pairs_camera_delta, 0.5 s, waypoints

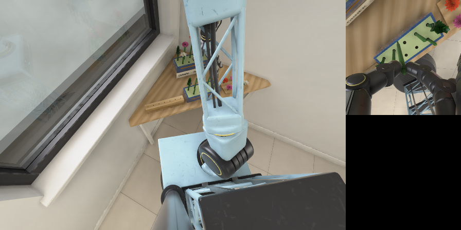R 188 -307 849, 9 45 89, 92 30 -25, 3, tips 0 -14 175, 30 102 174, 0 12 178, -30 94 177. Camera 1667, 0 -43 -90

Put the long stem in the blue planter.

position x=+23 y=+11 z=-3 rotation rx=+0.0 ry=+1.3 rz=+2.7 grip=-3 thumb thumb_x=+0 thumb_y=+28 thumb_z=-16 index index_x=+0 index_y=+7 index_z=-4 middle middle_x=+0 middle_y=-44 middle_z=-29 ring ring_x=+0 ring_y=+0 ring_z=+0
